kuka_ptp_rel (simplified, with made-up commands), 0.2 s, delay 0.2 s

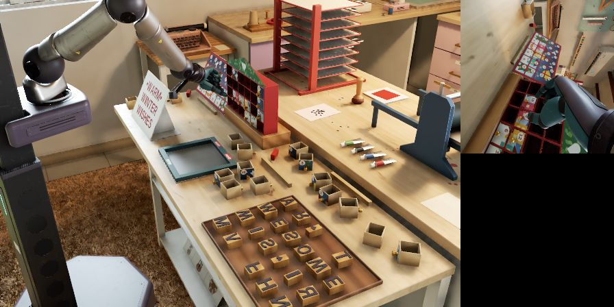R joints 58 59 46 107 -32 -17 -89, 629 -134 151, 68 -39 -62, 49 87 -2, 22, tips 15 22 125, 15 72 125, 7 44 74, -10 40 66, -21 39 60. Torso joints 756. Base. Camera -401 -1379 788, 57 67 -49, 75 -66 -3

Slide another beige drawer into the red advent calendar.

PTP_REL {A1 -5.51, A2 -4.06, A3 -5.15, A4 1.19, A5 11.98, A6 -2.63, A7 -0.36}
GRIP(30.6)
SET_thumb({thumb_x -0.1, thumb_y -1.3, thumb_z 0.0})
SET_index({index_x -0.1, index_y 1.7, index_z 0.0})
